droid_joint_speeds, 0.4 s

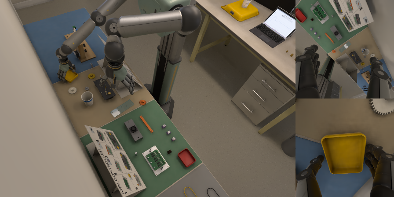R joints 69 -2 -146 13 -47 38 109, 684 -226 886, 3 -6 -100, 91 41 1, 108, tips 0 -64 145, 23 62 147, 0 62 146, -23 62 147. L joints 144 36 -144 86 -79 42 -96, 559 365 1364, 0 0 -100, 77 -63 0, 126, tips 0 76 145, 23 -74 147, 0 -74 147, -23 -74 147. Torso joints 937. Base. Camera 801 884 2160, -35 -41 -84, -84 54 8

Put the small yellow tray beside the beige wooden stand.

[0.00, 0.00, 0.00, 0.00, 0.00, 0.00, 0.00, 0.32, 0.000, 0.033, 0.001, 0.000, -0.031, 0.001, 0.000, -0.033, 0.000, 0.000, -0.031, 0.001, 0.00, 0.00, 0.00, 0.00, 0.00, 0.00, 0.00, 0.00, 0.000, 0.000, 0.000, 0.000, 0.000, 0.000, 0.000, 0.000, 0.000, 0.000, 0.000, 0.000, 0.000, 0.000, 0.000, 0.000]
